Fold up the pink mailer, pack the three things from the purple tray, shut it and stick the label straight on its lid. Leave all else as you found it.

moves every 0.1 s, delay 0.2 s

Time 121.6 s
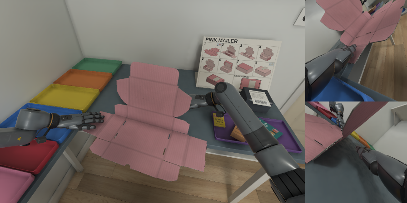C541 R544637381474596512413472541028t558603574i533642596m506653602r478645597e589601281 L420645358516598511417519447028t558397574i533358596m506347601r478356597e381552274 E509541

hold
hold
Lm500511511
hold
R500501501
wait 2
R508499495500501500500
R518497489499502499500
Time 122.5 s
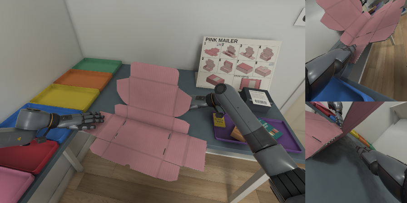C541 R544638381475596512413472541028t558603574i533642596m506653602r478645597e589601281 L420645358516598511417519447028t558397574i533358596m506347601r478356597e381552274 E509541

R522497484499502499500
R521498483499502499500e520503481
R521499480499502498500
R520498479499502498500
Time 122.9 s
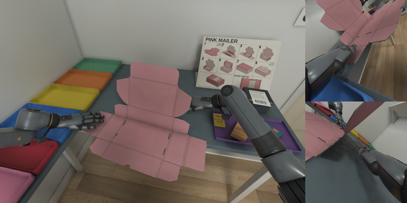C541 R552637376476596512414473543028t558603574i533642596m506653602r478645597e596603274 L420645358516598511417519447028t558397574i533358596m506347601r478356597e381552274 E509541

R520498477498503499500
R520498475498503498500
R519498472498502498500
R518497470498503498500
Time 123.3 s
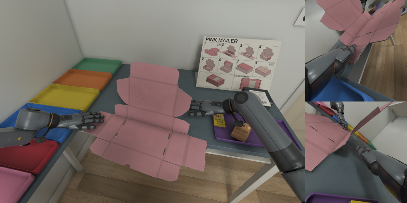C541 R561636366479597512415476547028t558603574i533642596m506653602r478645597e604604263 L420645358516598511417519447028t558397574i533358596m506347601r478356597e381552273 E509541

R516497466498503497500
R512498464498503497500
R505498466498503497500
R498498468498504498500
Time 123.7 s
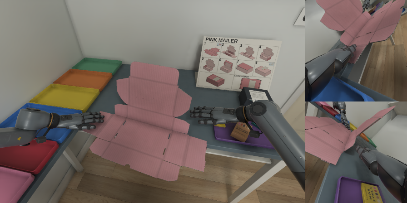C541 R569634351484598511417481552028t558603574i533642596m506653602r478645597e611605248 L420645358516598511417519447028t558397574i533358596m506347601r478356597e381552273 E509541

R489499466498504498500
R484500464498505498500
R481500464498505499500 Lm500511511
R480502466498505499500
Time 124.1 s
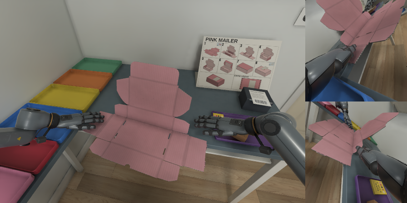C541 R567633335488599510419485557028t558603574i533642596m506653602r478645597e614605233 L420645358516598511417519447028t558397574i533358596m506347601r478356597e381552273 E509541

R480505472499504499500
R477507478499504499500
R470510485499504500500
R464511493499503500500e485516499
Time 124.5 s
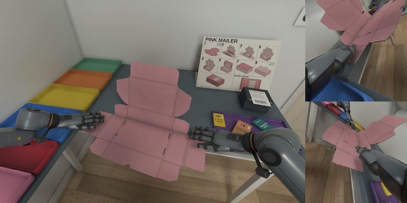C541 R559635321490599509424487563028t558603574i533642596m506653602r478645597e613606222 L420645358516598511417519447028t558397574i533358596m506347601r478356597e381552274 E509541

R463512499500503500500
R465511505500503500500
R468510512
R470509516
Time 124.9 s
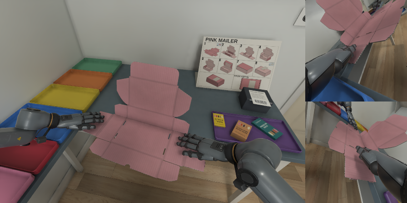C541 R544640319491599509428487568028t558603574i533642596m506653602r478645597e606613224 L420645358516598511417519447028t558397574i533358596m506347601r478356597e381552274 E509541

R473508516
R477507515
R486505517
R495503519
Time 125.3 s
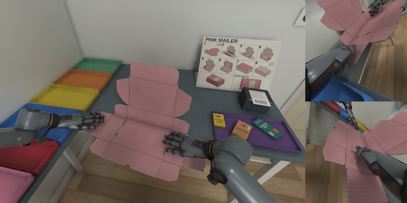C541 R531643325491599508428488568028t558603574i533642596m506653602r478645597e599618234 L420645358516598511417519447028t558397574i533358596m506347601r478356597e381552273 E509541

R500501516
R502500512501499500500
R503500511501498500500
R504500512r500501499
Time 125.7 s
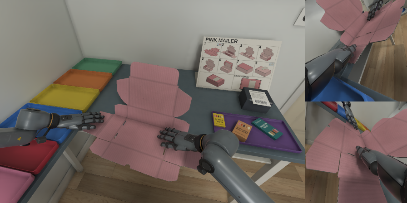C541 R529644332491599509428488568028t558603574i533642596m506653602r478645597e598619240 L420645358516598511417519447028t558397574i533358596m506347601r478356597e381552273 E509541

R504501513500499500500
R504501513500498500500r500501498
R503500513499498500500r500499500
R503500514500498500500r500500499
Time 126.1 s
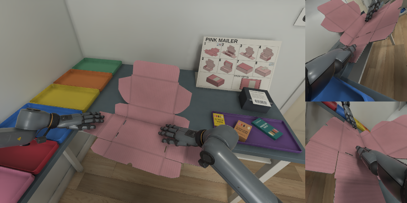C541 R530644337491599509426487566028t558603574i533642596m506653602r478645596e598617244 L420645358516598511417519447028t558397574i533358596m506347601r478356597e381552274 E509541

R503501513500498500500r500498501
R504501512r500499502
R503501512499499500500r500499501 L499506498498500503500
R502501510500499500500
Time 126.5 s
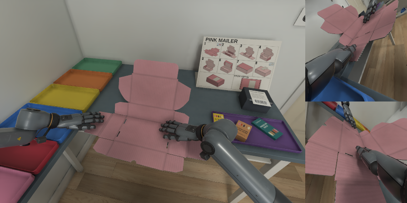C541 R532644342490599509424487563028t558603574i533642596m506653602r478645595e598616249 L420645358516598511418519447028t558397574i533358596m506347601r478356597e381552274 E509541

R501501506500499500500r500498502
hold
R500501501
Rr500498502
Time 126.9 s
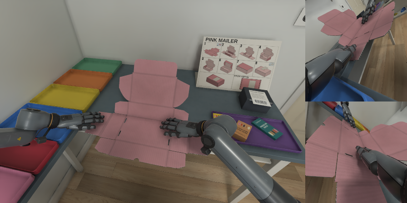C541 R533644345490599509422487562028t558603574i533642596m506653602r478644597e598615252 L420645358516598511418519447028t558397574i533358596m506347601r478356597e381552273 E509541

hold
Rr500498503
R503500499499498500500r500498503 L500501497498499502500
R508499497499495500500 L502493495498497501500
R513497496500492501500r500501499 L504488494498496501500
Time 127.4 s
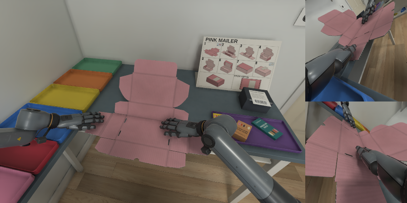C541 R533644345490599509422487561028t558603574i533642596m506653602r478643599e599615251 L420645357516598511418519446027t558397574i533358596m506348603r478356597e381551273 E509541

R515495496501490501500 L506488493499496501500m500508507
R518495495501491501500r500502497 L510489492500497500500m500506505
R521495493500494501500e510494493 L514490491500498500500m500494494
R525494492500497501500e510495489 L518491489500498500500m500491492
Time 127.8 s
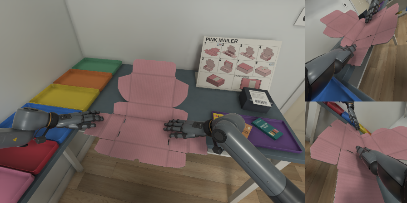C541 R540642343488599508415485550028t558603574i533642596m506653602r478644598e604611250 L423640354515598511421519442022t558397574i533358596m506359613r478356597e380547268 E509541

R530492492500498501500 L523492487501498499500m500490491
R531492493500499502500 L525494485501497499500m500494494
R532492495 L527496486501497499500m500497496
R530494499500499501500 L527499487501498499500
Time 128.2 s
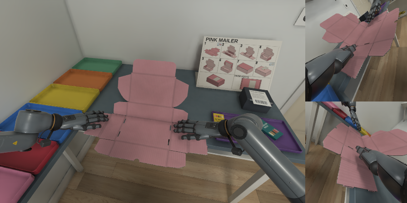C541 R552639340485599509413483547028t558603574i533642596m506653602r478644597e609608244 L433636349516598513424520439027t558397574i533358596m506349604r478356597e380543265 E509541

R527495506501499501500 L526499489501498499500
R521496510501499501500 L522501491501498499500
R515497510500499501500 L515502493e497508494
R511498510 L510502494500499500500e496512492
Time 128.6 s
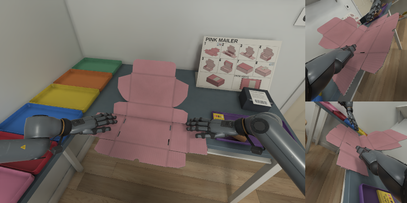C541 R564637341483598510413481545028t558603574i533642596m506653602r478644597e612605243 L444636344517598515426522436028t558397574i533358596m506347601r478356597e379543263 E509541

R510499510 L509500495500499500500e496514492
R510499509500499500500 L508499497e496514492
R510499509500499501500 L508500497501499499500e497515493
R513498517501499501500 L515501496501498499500e496524491
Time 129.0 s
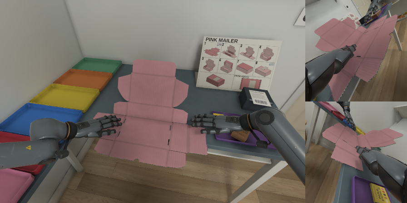C541 R569636346483598509412480544028t558603574i533642596m506653602r478644597e612604247 L448636342517597515427522436028t558397574i533358596m506347601r478356597e378549260 E509541

R516498528501499501500 L523501493501498499500e496535489
R516500536501498501500 L527502492501497499500
R514503539502497501500 L528503493501497499500
R510506540502497501500 L528503494501497499500
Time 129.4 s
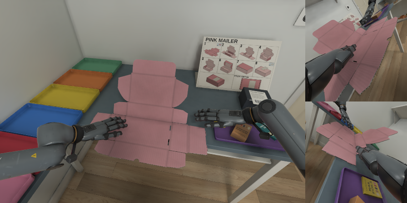C541 R575636357480598510412478542028t558603574i533642596m506653602r478644597e610602258 L457638339517597517429524433028t558397574i533358596m506347601r478356597e377563255 E509541

R506506540503498500500 L528502494501498499500
R499506535503498500500 L528502493501498499500
R493505528502498500500 L528502492501498499500
R485505524502498500500 L528502492501498499500
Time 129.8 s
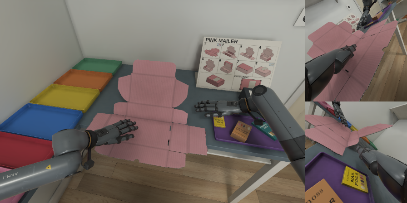C541 R577639374478597512411475537028t558603574i533642596m506653602r478644597e601596275 L469639336518597518433526431028t558397574i533358596m506347601r478356597e380581252 E509541

R477506521503498500500 L527502493501498499500
R471506520503499500500 L527503493500498499500
R469506519502499501500 L526503494500498499500
R468505518502498501500 L525504495501498498500
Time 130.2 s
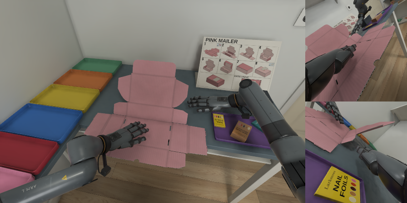C541 R568641384477596514410473534028t558603574i533642596m506653602r478644597e591592286 L481640333518596520435527429028t558397574i533358596m506347601r478356597e387596252 E509541

R469504517502498500500 L524505496
R470503514 L522505496501499499500
R471503510501499500500e480493512 L519507497501499499500
R472503505500498500500e484497508 L516510497
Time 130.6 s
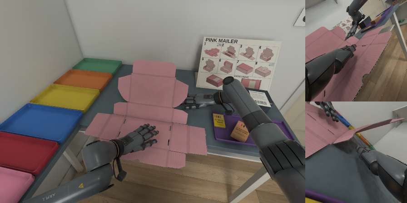C541 R554644391476596515409472531028t558603574i533642596m506653602r478644597e580587294 L492642332520596521438529427028t558397574i533358596m506347601r478356597e395607251 E509541

R472503503500498500500 L513512498500499499500
R472503501 L508511499
R472502499500499500500 L503510500
R473501497500498500500 L500509500
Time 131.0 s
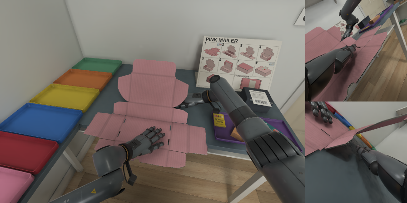C541 R541644392475596515408472528028t558603574i533642596m506653602r478644597e574586296 L498646331520595522439530427028t558397574i533358596m506347601r478356597e400613251 E509541

R474501497 L500508499m500500501
R482501498 L500507499i500501501
Li500501502r500501501
Li500501502m500501501r500502502
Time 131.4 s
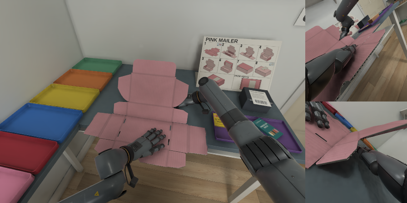C541 R531645392475596515408472527028t558603574i533642596m506653602r478644597e571589296 L498648331521595523439531427030t558397574i533357595m506345599r478354595e402614249 E509541

Lr500502503
R500500500500499500500
Lm500503503r500503503
R500499500 Lm500504504r500502503
